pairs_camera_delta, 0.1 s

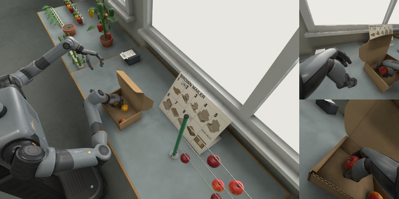R -235 38 1287, -2 60 80, 80 -47 37, 28, tips 22 34 124, 27 81 127, 6 76 128, -12 33 95. L -361 -227 1285, 28 91 30, -88 37 -30, 49, tips 17 -14 123, 27 -79 125, 6 -80 125, -16 -80 121. Base. Camera 1895, 2 -60 -80

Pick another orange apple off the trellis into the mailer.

R: position x=+5 y=+12 z=+4 rotation rx=+0.1 ry=+0.1 rz=+0.0 grip=-15 thumb thumb_x=+1 thumb_y=+8 thumb_z=-2 index index_x=+0 index_y=-3 index_z=+0 middle middle_x=+0 middle_y=+0 middle_z=+0 ring ring_x=+0 ring_y=+0 ring_z=+1 | L: position x=+0 y=+0 z=+0 grip=+1 thumb thumb_x=+0 thumb_y=+0 thumb_z=+0 index index_x=+0 index_y=-1 index_z=+0 middle middle_x=+0 middle_y=-1 middle_z=+0 ring ring_x=+0 ring_y=+0 ring_z=+0
